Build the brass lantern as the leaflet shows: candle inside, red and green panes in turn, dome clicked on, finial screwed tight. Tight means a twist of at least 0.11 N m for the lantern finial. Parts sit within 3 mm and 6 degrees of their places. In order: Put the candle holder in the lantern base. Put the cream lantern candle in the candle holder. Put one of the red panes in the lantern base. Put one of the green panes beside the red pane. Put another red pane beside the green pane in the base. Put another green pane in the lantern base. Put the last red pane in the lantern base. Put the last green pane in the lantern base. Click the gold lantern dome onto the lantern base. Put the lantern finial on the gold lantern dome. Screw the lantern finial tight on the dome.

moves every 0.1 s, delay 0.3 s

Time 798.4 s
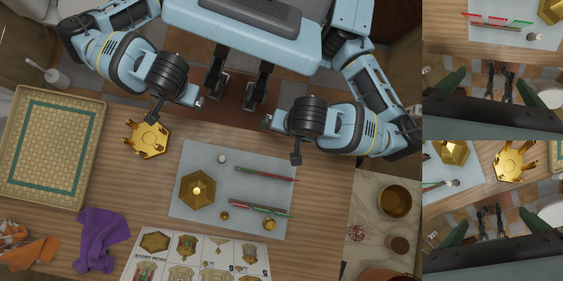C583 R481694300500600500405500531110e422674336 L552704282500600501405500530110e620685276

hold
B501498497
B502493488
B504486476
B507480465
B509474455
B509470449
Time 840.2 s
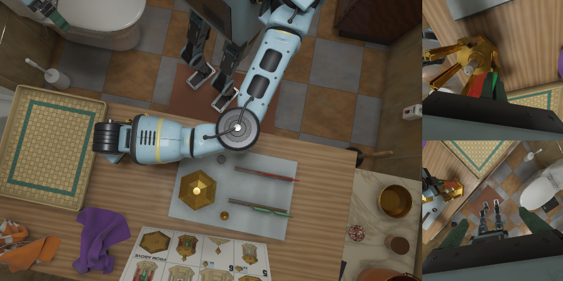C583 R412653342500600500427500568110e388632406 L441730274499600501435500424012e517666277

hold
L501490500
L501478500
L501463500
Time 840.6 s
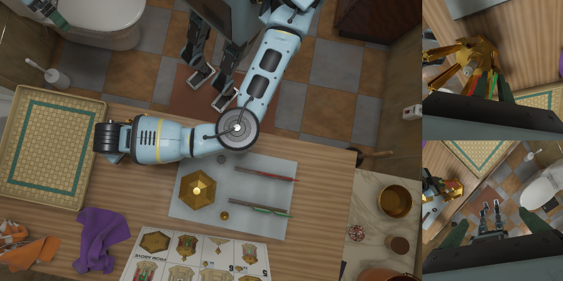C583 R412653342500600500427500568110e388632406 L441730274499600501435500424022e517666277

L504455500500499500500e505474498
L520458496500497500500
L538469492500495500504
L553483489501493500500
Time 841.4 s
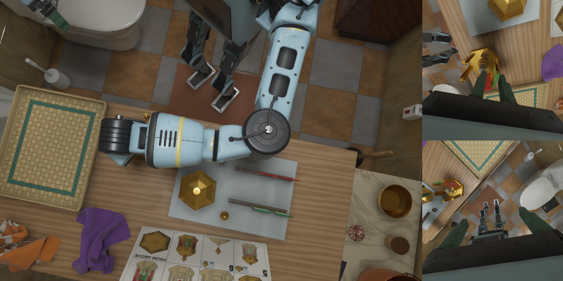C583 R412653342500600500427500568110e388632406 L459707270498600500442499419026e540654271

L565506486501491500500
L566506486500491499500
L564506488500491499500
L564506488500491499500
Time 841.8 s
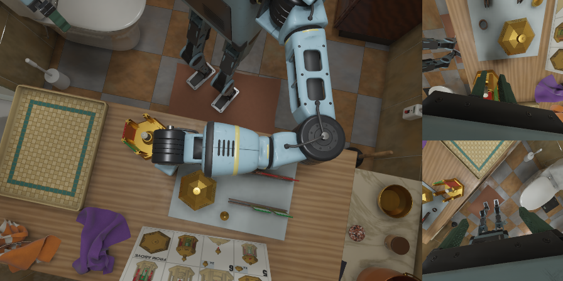C583 R412653342500600500427500568110e387632406 L487709265498600500453500412026e568657272

L563505487500491499500
L564506487500491499500
L563508487501491500500
L557512488501492500500
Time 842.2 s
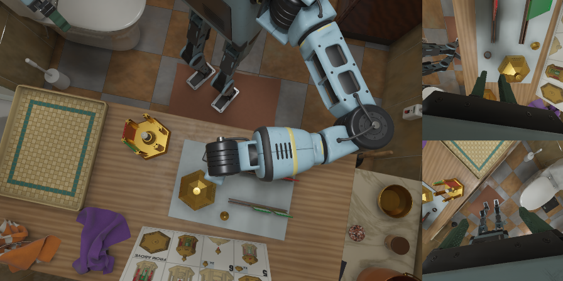C583 R412653342500600500427500568110e388632406 L515711260499600500466499406026e593660281

L547515489500494499500
L529516493499496499500
L511515498
L502510500
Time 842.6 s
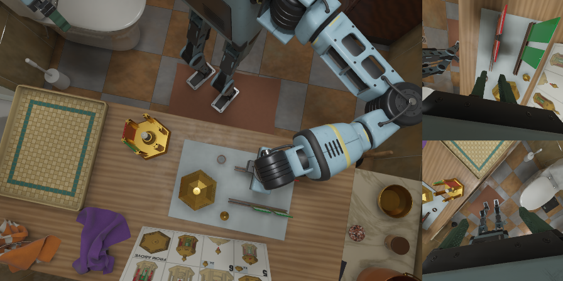C583 R412653342500600500427500568110e388632406 L544716254499600500479500402026e609662294

hold
hold
hold
hold
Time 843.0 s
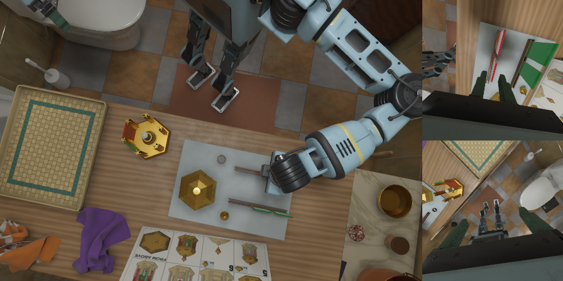C583 R412653342500600501427500568110e388632406 L547721253499600500480500402026e611662296

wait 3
L500507500
L501516500501499500500
L501525500
L501528500
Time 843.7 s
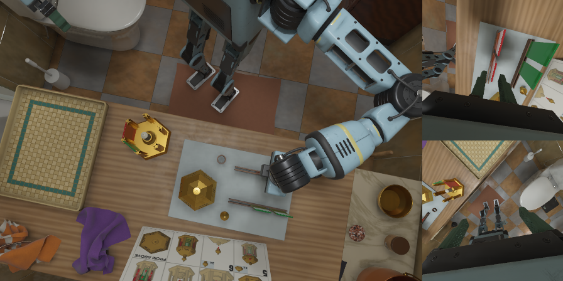C583 R412653342500600500427500568110e388632406 L546721253499600500480500402026e611662296

L501523500
L500515500
L500508500
hold
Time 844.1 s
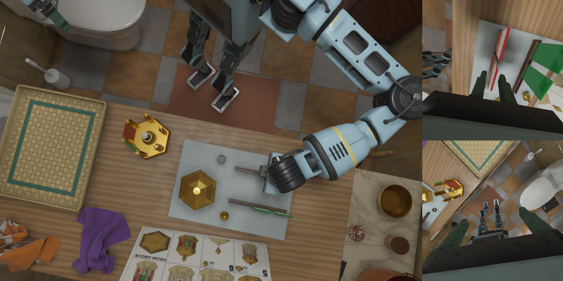C583 R412653342500600501427500568110e388632406 L547731253499600501481501402026e610663295

hold
L500499500500500501474
hold
hold
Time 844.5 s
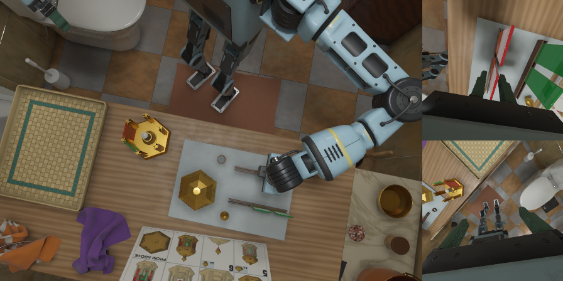C583 R412653342500600500427500568110e388632406 L547734253499600501481501402026e610663294

hold
hold
hold
L500490500
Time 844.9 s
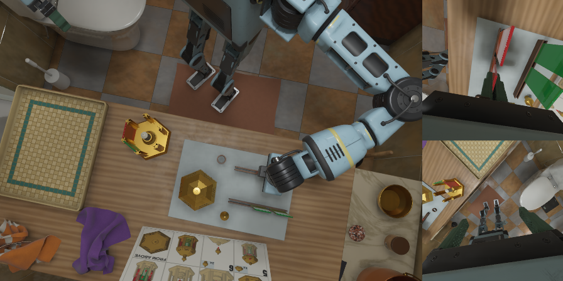C583 R412653342500600500427500568110e388632406 L547734253499600501481500402003e610663295

L500478501
L498463501
L493454501500499499500
L479455503500496499500
L463464507500494500500
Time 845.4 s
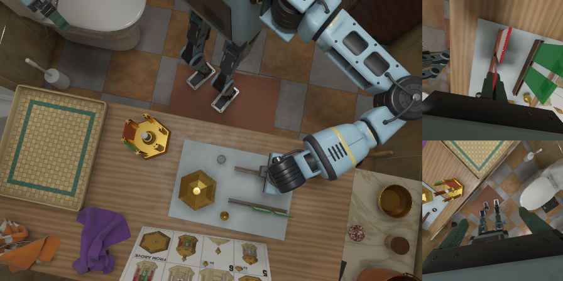C583 R412653342500600501427500568110e388632406 L547728254498600501481500402003e611662296

L449472509500492500500
L440477511500490500500
L436482512500489500500e450493468
L435485513500489500500e446491472
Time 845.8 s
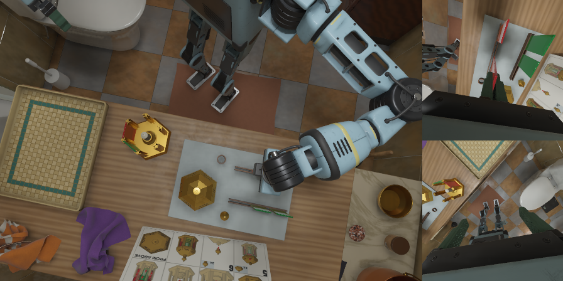C583 R412653342500600501427500568110e388632406 L535710256499600500487500401003e602661288

L436486513500489500500e444491476
L436485514500490501500
L436487514500490500500
L436484513500489500500
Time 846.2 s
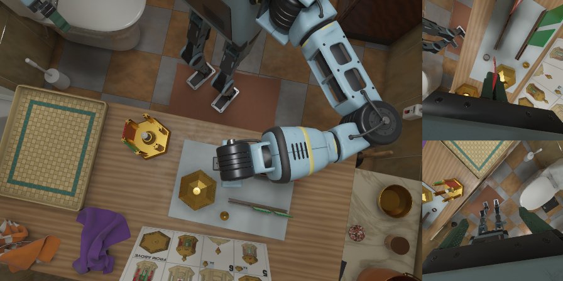C583 R412653342500600501427499568110e388632406 L508702261499600500504500400003e579657275

L437485513500489500500
L438488512500490501500
L441493511499490501500
L448499510499491501500
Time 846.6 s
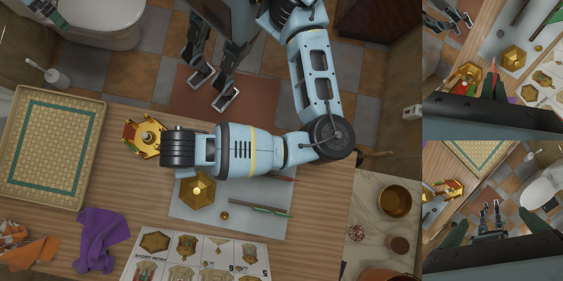C583 R412653342500600500427500568110e387632406 L480696266500600501520501402003e551654270

L467507506500495501500e470498507
L486513502500498500500
L498510500
hold
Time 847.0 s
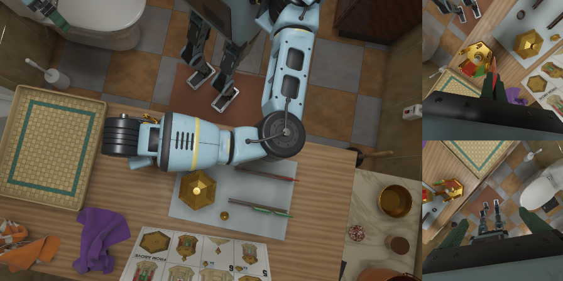C583 R412653342500600501427500568110e387632406 L454694271499600500534500406003e531652273

hold
hold
L500505500500500501500
L500509500
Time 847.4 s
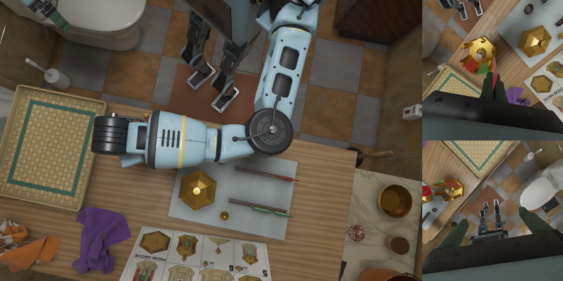C583 R412653341500600501427500568110e388632406 L454697271499600500534500406003e530652273

L500511500
L499510500499501500500
L499509500
L500506500
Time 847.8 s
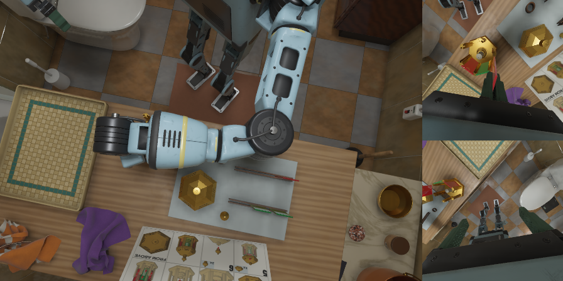C583 R412653342500600500427500568110e388632406 L454700271499600500534500406003e531654273

L500504500
hold
hold
hold
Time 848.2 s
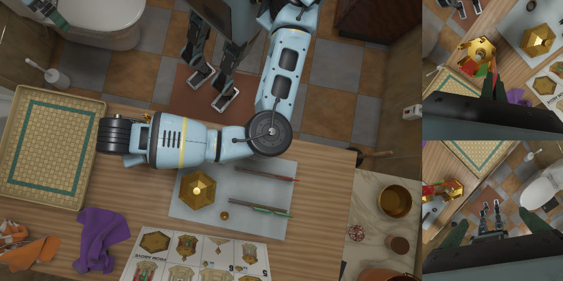C583 R412653342500600500427500568110e388632406 L454703271499600499533500406003e531655273

L499508500
L499517500
L500527499500500501500
L500532499
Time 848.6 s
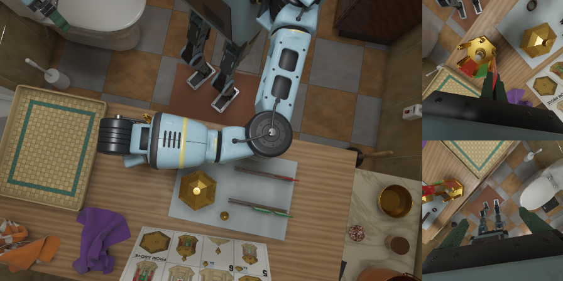C583 R412653342500600500427500568110e388632406 L454704271499600499533500406003e531656273

L499535500
L499534500
L499530500
L499527500
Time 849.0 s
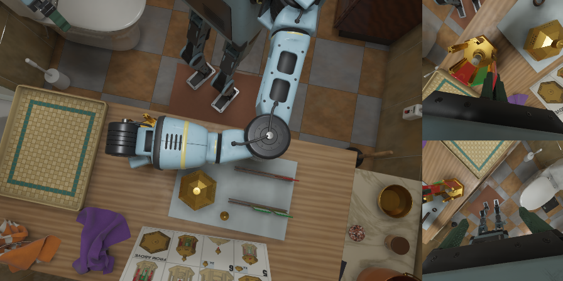C583 R412653342500600500427500568110e387632406 L454718271498600499533500406003e531663272

L499519500
L499511500500500500519
L499505500
hold
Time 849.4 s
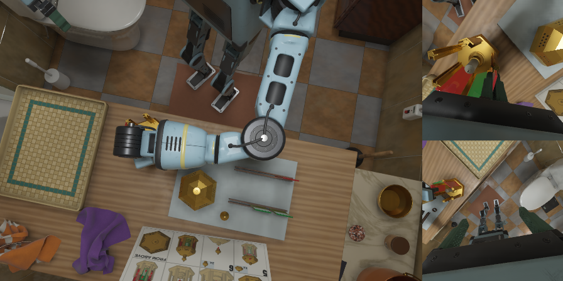C583 R412653342500600500427500568110e387632406 L454729271499600499533500406003e531668273

hold
hold
hold
hold
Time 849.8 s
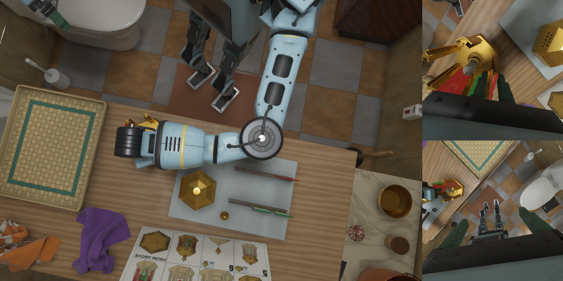C583 R412653342500600500427500568110e387632406 L453730271499600499533500406022e531669273

L500490500
L501477500
L502462499
L506454498500501500500
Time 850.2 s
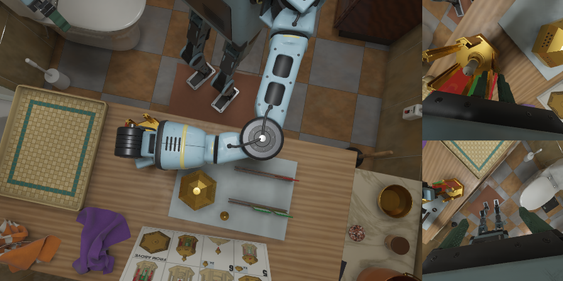C583 R412653342500600501427500568110e387632406 L454729271499600499533500406022e531668273

L521459489500504500500
L538472480500506500504
L551486473500508500500e548492494
L557496470500510500500e553496497
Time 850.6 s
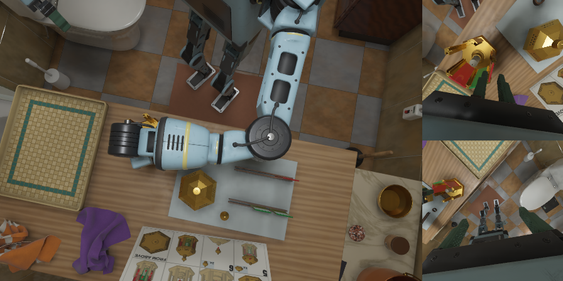C583 R412653342500600500427500568110e388632406 L460710268498600499530500405022e535660272

L561503468501511499500
L561506468501511499500
L560507468500511499500
L560507469500511500500
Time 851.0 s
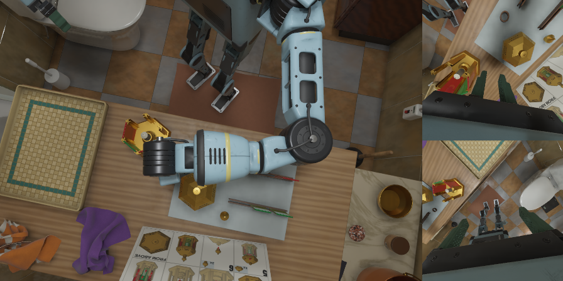C583 R412653342500600500427500568110e388632406 L482708257498600499517500401026e558659270

L560506468500511500500
L560507468500510499500
L559508469500510499500
L558509469500511500500
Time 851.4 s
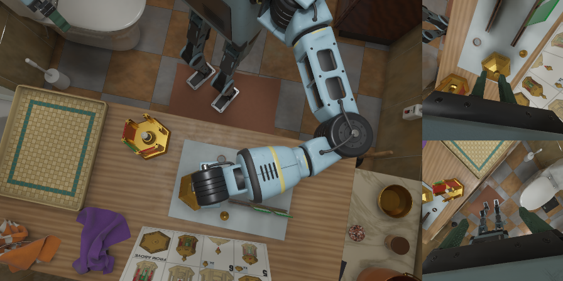C583 R412653342500600500427500568110e387632406 L508711243498600500501500400026e579661275

L554513472499510500500
L546516476499508500500
L529517485500505499500
L512516494500502499500
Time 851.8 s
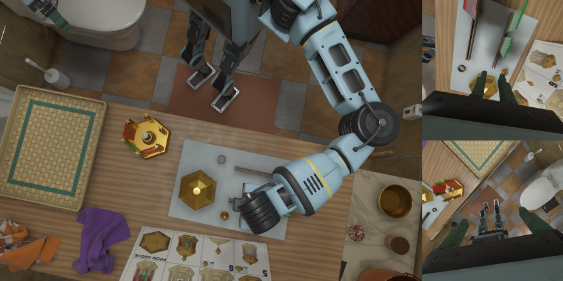C583 R412653342500600500427500568110e387632406 L536717229498600500484500401026e592662281

L502510498
hold
L499500500
hold
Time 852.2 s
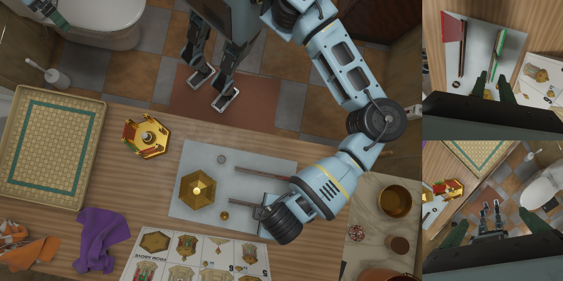C583 R412653342500600501427500568110e387632406 L541722226499600500481500402026e594663282

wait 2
L500506501500501500500
L500514501
L501521501
L500524500e498501499
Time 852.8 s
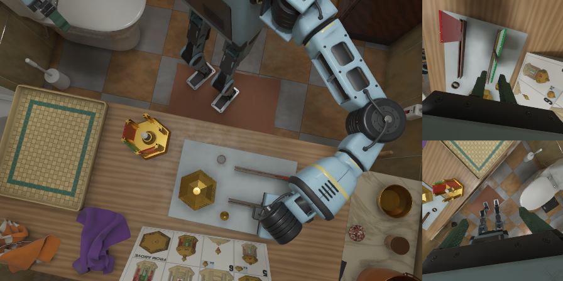C583 R412653342500600500427500568110e388632406 L541722226499600500481500402026e594664282

L500520500
L500513500
L501507501
L500502500
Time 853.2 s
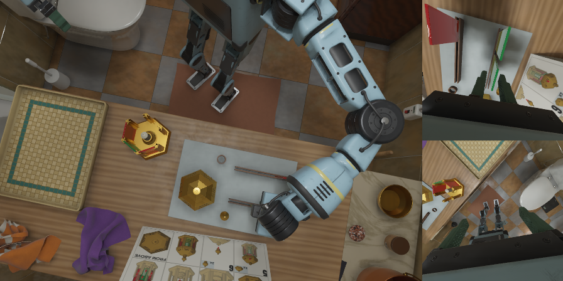C583 R412653342500600500427500568110e388632406 L541731227499600500480500402026e593665282

hold
L500500500500500500474
hold
hold
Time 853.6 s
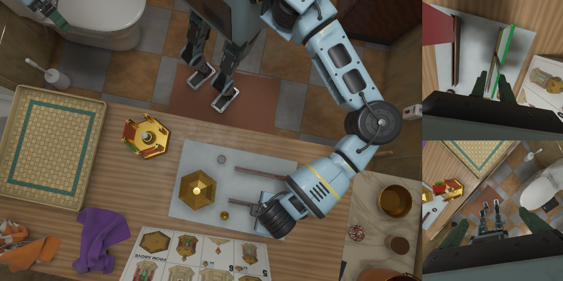C583 R412653342500600500427500568110e388632406 L541734227499600500480500402026e593665282

hold
hold
hold
L500490500
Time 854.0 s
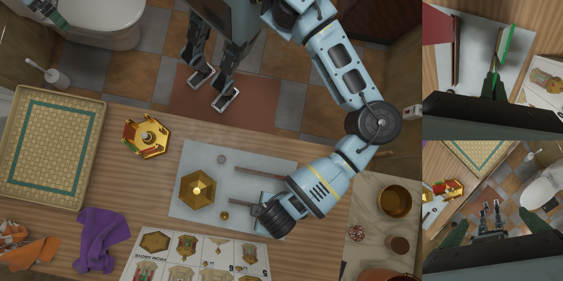C583 R412653342500600500427500568110e388632406 L541734227499600500480500402003e593665282

L500478500
L496462502500502500500
L491454506500505500500
L480454513500511500500
L469460522500517500500
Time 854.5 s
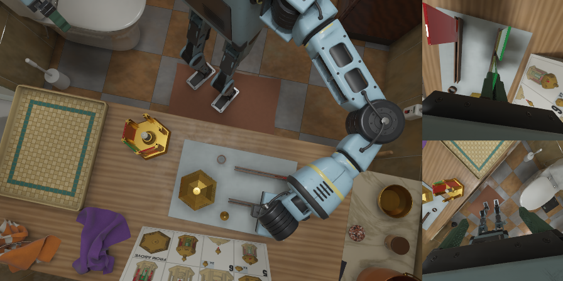C583 R412653342500600500427500568110e388632406 L540722227499600500478499402003e594663282

L458467530500524499500
L452474535500528499500
L448482537501530500500e474492488
L447486538501530500500e470491487
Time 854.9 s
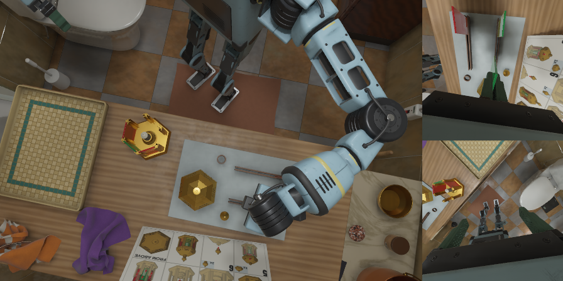C583 R412653342500600501427500568110e388632406 L528707236499600500456499410003e591660280

L446487539500531500500e465492487
L447488539500531500500e461494488
L446485538501530501500e457492490
L446487539501531500500e451492491
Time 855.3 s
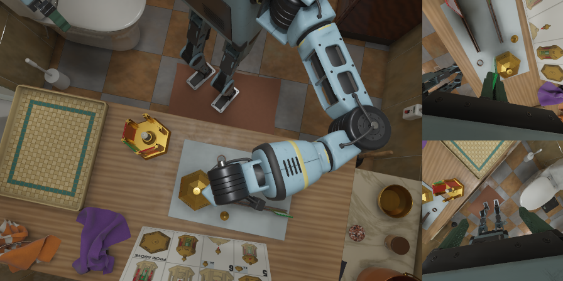C583 R412653342500600501427499568110e387633406 L505700252500600500421500439003e577657275

L446488538500531500500e448492494
L446489538500530500500e447492498
L449493536500528501500
L456501532500525500500
